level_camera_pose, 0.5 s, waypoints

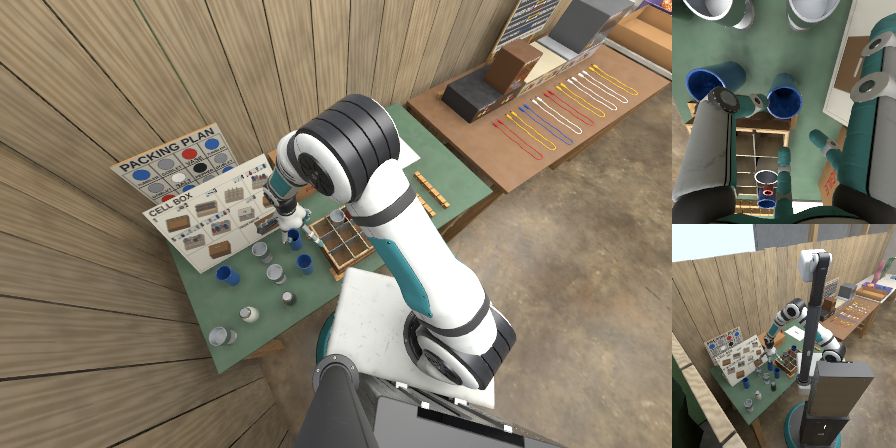R -147 825 372, 0 100 1, 28 -1 96, 69, tips 0 -43 146, 113 -37 129, 25 34 147, -25 35 147, -111 -36 131. Base. Camera 965, 0 90 43, 100 0 0
R463706343500600501528499596069t500500500i500500500m500500500r500500500l500500500 B500500500

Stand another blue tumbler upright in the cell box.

R461713342500600500530500595069i499500500l497499497
